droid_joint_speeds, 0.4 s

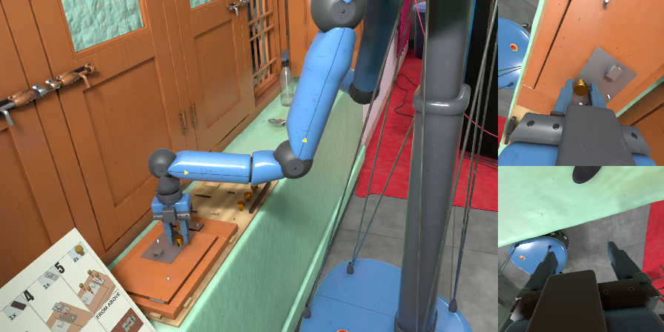R joints 42 9 103 0 -112 -41, 379 -481 133, 0 0 -100, 0 -100 0, 94. L joints 29 12 88 0 -100 87, 454 422 73, -1 0 -100, 90 44 -1, 31. Torso joints 662. Base. Camera -230 1166 791, 45 -76 -47, -88 -47 -9

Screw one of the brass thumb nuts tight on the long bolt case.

[0.00, 0.00, 0.00, 0.00, 0.00, 0.00, 0.00, 0.00, 0.00, 0.00, 0.00, 0.00, 0.59, 1.00, 0.000, 0.000, 0.000, 0.000]
